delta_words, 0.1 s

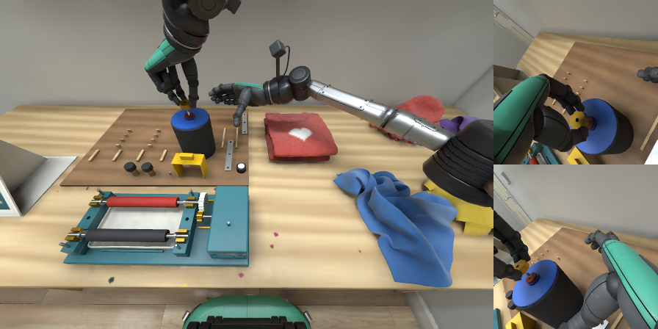R -77 255 413, -78 45 -44, -49 0 87, 96, tips 15 -36 106, 21 130 107, 4 130 108, -13 130 105, -31 125 84. L -146 200 372, -1 100 -1, 87 0 -50, 22, tips 14 -27 124, 23 -63 125, 6 -66 125, -10 -43 56, -22 -42 51. Base. Head 0 34. Camera 373, 0 76 65, 100 0 0

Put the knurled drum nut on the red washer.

R left 5 down 2 near 3 tipaway 0t499500500i500499501m500500500r500500500l501498502 L right 0 close 15t501486497i499507498m500508497r500501500l501500500 B500500500
